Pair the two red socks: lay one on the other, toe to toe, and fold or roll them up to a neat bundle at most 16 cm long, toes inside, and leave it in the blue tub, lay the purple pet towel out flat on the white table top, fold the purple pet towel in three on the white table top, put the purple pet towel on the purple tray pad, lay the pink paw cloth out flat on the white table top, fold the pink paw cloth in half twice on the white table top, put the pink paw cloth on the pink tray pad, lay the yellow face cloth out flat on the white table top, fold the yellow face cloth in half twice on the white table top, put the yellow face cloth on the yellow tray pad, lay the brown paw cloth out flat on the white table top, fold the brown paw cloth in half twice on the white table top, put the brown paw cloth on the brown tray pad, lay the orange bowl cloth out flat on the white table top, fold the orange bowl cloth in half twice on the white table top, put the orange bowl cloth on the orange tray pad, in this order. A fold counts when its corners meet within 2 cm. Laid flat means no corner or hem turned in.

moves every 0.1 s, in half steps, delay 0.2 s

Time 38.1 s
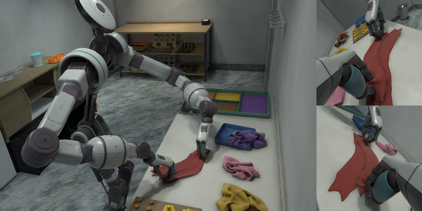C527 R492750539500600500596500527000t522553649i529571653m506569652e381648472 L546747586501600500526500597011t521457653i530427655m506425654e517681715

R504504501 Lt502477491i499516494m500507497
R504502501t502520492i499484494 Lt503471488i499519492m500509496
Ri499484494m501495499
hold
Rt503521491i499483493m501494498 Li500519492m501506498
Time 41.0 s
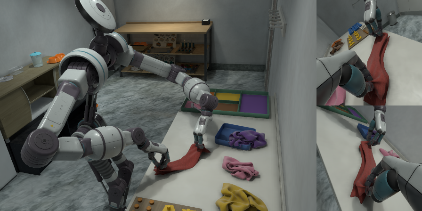C527 R484742554500600500596500527000t523553651i531569654m506566653e379651472 L544741594500600499540500591000t521451652i527430654m506432653e517679720

R500514500 L500510500
hold
hold
hold
L500504502
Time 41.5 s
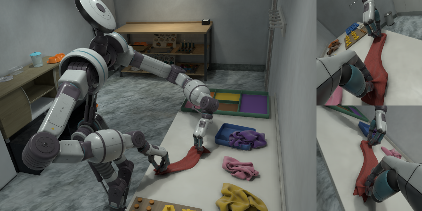C527 R484746554500600500596500527000t523553651i531569654m506566653e379653473 L543744594500600500542500591000t521451652i527430654m506432653e517679720

R500504500 L498506502
R500508502 L496510503
R500510502 L497510505
R500510502 L497512505
R500508502 L497512505
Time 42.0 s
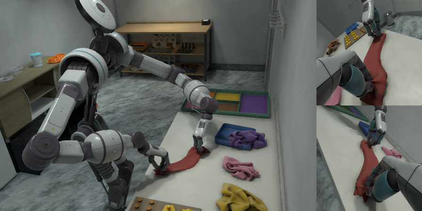C527 R484747555500600500596500527000t523553651i531569654m506566653e379654473 L543746595500600500542500591000t521451652i527430654m506432653e516680720

R500508502 L497510505
R500506500 L497508505
hold
hold
hold
